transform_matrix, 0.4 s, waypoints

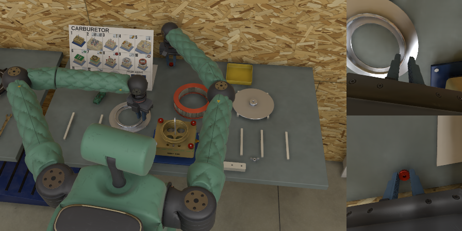R 1022 53 21, 0 0 -100, -11 99 0, 24. L 618 106 37, -1 0 -100, -30 -95 1, 18. Base. Camera -575 -334 1512, 63 15 -76, 21 -98 -2
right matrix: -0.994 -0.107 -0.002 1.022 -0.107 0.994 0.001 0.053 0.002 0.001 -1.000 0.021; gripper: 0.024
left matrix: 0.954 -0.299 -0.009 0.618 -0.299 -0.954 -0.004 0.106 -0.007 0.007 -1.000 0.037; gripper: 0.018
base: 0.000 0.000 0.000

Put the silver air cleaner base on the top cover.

right matrix: -0.967 -0.255 -0.003 0.959 -0.255 0.967 0.000 0.040 0.003 0.000 -1.000 0.083; gripper: 0.000
left matrix: 0.954 -0.300 -0.007 0.618 -0.300 -0.954 -0.005 0.105 -0.005 0.006 -1.000 0.037
